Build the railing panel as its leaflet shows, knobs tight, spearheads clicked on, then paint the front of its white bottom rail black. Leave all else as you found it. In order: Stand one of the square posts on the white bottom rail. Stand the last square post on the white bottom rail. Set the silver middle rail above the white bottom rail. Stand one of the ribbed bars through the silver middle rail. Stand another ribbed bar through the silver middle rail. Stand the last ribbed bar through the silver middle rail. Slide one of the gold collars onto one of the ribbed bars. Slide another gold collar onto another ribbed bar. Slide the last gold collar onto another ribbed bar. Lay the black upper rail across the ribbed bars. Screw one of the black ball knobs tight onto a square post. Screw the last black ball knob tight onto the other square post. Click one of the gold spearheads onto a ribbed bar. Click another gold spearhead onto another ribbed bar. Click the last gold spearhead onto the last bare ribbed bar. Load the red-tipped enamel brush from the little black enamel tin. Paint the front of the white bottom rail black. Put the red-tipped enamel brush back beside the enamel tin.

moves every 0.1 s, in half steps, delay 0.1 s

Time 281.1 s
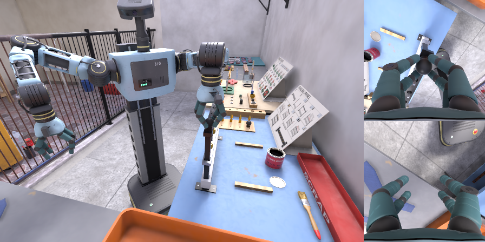C529 R383599384500600501593499536059t519462631i519537631m481537631r481463631e343516443 L522574385500600501401500489014t519514631i519484631m481485631r481514632e538532459

L501498503497546501500t499486493i500521489m500521489r500479488
L501496503499592502500t499488495i500520491m500518491r500481491
L500496504499628502500t499490496i500518492m500516493r500483492
L501496503500640500500m500515493
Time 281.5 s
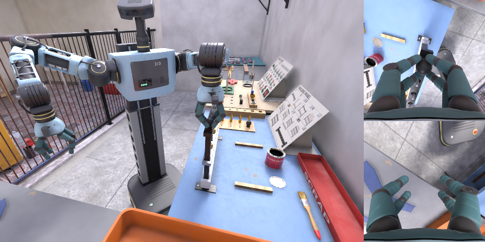C529 R383599384500600501593499536059t519462631i519537631m481537631r481463631e343516443 L522574385500600500400500508007t520510629i519486630m481490629r481510630e538533459

L501496503498608499500t498492497i500516493m500513494r500484493
L499496502500566500500t497495498i500513494m500507496r500488494
Lt497498500i500510497m500502499r500492497
Lt496501501i500507498m500498501r500494498
